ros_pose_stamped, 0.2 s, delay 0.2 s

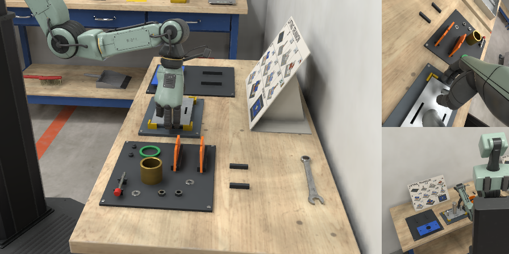R 584 139 903, -24 37 -90, 34 -84 -43, 45, tips 19 23 148, 31 87 150, 8 87 149, -13 48 80. Base. Camera 1238 -874 1512, -45 76 -47, 86 51 1
pose: {position: {x: 0.5844, y: 0.1389, z: 0.9027}, orientation: {x: -0.955, y: -0.196, z: 0.082, w: 0.208}}
gripper: {position: 0.0445}
thumb: {thumb_x: 0.0194, thumb_y: 0.0233, thumb_z: 0.1483}
index: {index_x: 0.0306, index_y: 0.0868, index_z: 0.1497}
middle: {middle_x: 0.0083, middle_y: 0.0870, middle_z: 0.1495}
ring: {ring_x: -0.0132, ring_y: 0.0481, ring_z: 0.0796}
base: {forward: 0.0000, left: 0.0000, turn_left: 0.000}

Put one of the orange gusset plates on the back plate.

pose: {position: {x: 0.5835, y: 0.1387, z: 0.9064}, orientation: {x: -0.955, y: -0.197, z: 0.078, w: 0.208}}
gripper: {position: 0.0473}
thumb: {thumb_x: 0.0189, thumb_y: 0.0221, thumb_z: 0.1485}
index: {index_x: 0.0308, index_y: 0.0887, index_z: 0.1499}
middle: {middle_x: 0.0083, middle_y: 0.0883, middle_z: 0.1493}
ring: {ring_x: -0.0132, ring_y: 0.0481, ring_z: 0.0798}
base: {forward: 0.0001, left: 0.0000, turn_left: 0.000}
